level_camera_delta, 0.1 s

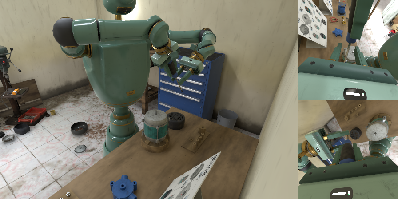R 105 247 732, 39 85 36, -69 53 -49, 29. L 131 293 746, -66 57 -48, -58 0 81, 40. Base. Camera 676, 1 47 88, 100 -1 0

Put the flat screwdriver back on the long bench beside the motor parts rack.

R500500500500500500490 L500501500500500500500 B500500500
